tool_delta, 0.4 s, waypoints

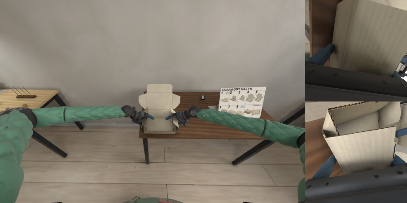R 160 690 519, -66 74 14, -74 -67 0, 110. L -45 688 522, 67 73 13, 74 -67 0, 110. Base. Head 0 41. Camera 778, 0 67 75, 100 0 0

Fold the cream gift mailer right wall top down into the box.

R501506497490500501499 L499506498490501499500 B500500500
